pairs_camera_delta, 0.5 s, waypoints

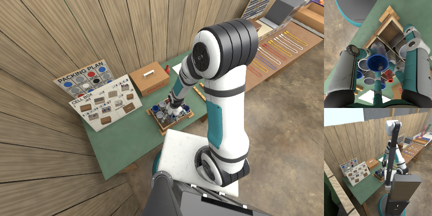R 77 46 885, 0 43 90, -35 -85 40, 48, tips 0 -33 147, 90 -29 145, 19 25 146, -18 25 147, -90 -29 145. Base. Camera 965, 0 -43 -90

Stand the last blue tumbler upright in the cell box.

position x=-1 y=+6 z=+10 rotation rx=+0.1 ry=+0.0 rz=+0.0 grip=-15 thumb thumb_x=+0 thumb_y=+14 thumb_z=-6 index index_x=+1 index_y=+0 index_z=+0 middle middle_x=-4 middle_y=-10 middle_z=-4 ring ring_x=+6 ring_y=-10 ring_z=-5 little little_x=-1 little_y=+0 little_z=-1
